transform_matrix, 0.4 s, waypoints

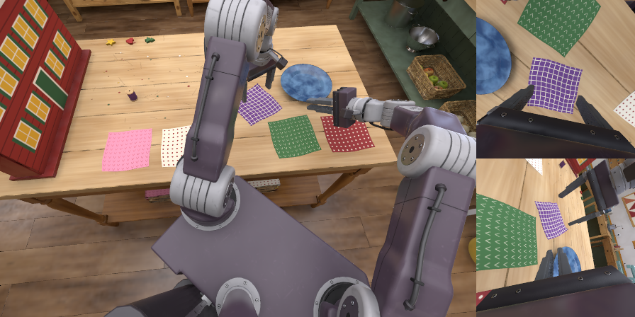R 543 170 94, 8 83 -56, 27 52 81, 12. L 474 357 82, 1 1 -100, -96 28 -1, 100. Camera -9 41 698, 34 28 -90, 64 -77 0
right matrix: -0.960 0.267 0.081 0.543 0.215 0.521 0.826 0.170 0.178 0.810 -0.558 0.094; gripper: 0.012
left matrix: -0.277 -0.961 0.009 0.474 -0.961 0.277 0.007 0.357 -0.010 -0.007 -1.000 0.082; gripper: 0.100

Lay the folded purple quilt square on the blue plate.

right matrix: -0.960 0.266 0.082 0.542 0.215 0.521 0.826 0.170 0.177 0.811 -0.558 0.094
left matrix: -0.306 -0.952 0.008 0.481 -0.952 0.306 0.005 0.359 -0.007 -0.006 -1.000 0.012; gripper: 0.060
